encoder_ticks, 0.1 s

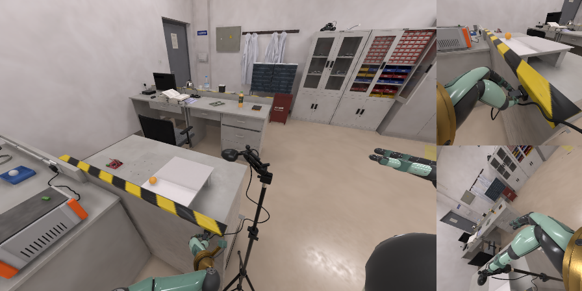R joints 170 -17 -114 121 77 -97 1, 218 -359 1359, 93 38 -3, 35 -87 -34, 81, tips 13 -10 103, 18 89 104, 3 90 105. L joints 62 -6 70 82 8 87 -11, 425 -83 877, 50 -50 -71, -70 -71 0, 3, tips 12 -28 104, 14 -50 105, 6 -37 54. Torso joints 748. Camera 137 -34 1509, 78 -30 -55, -36 -93 0
3982,1859,749,3430,2929,944,2056,81,13,-10,103,18,89,104,3,90,105,2748,1980,2846,2977,2143,3037,1928,3,12,-28,104,14,-50,105,6,-37,54,748

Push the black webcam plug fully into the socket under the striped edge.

3982,1862,750,3429,2931,945,2056,81,13,-10,103,18,89,104,3,90,105,2749,1973,2848,2966,2146,3032,1924,0,15,-51,94,17,-28,95,6,-37,53,748
